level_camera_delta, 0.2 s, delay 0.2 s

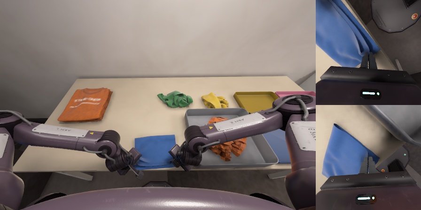R 89 644 163, -12 98 19, 68 22 -70, 3. L -124 646 149, 13 97 19, -67 22 -71, 2. Base. Head 0 50. Camera 680, -1 77 64, 100 1 0

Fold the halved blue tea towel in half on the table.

R500509489495497496502 L500509488495501504499 B500500500
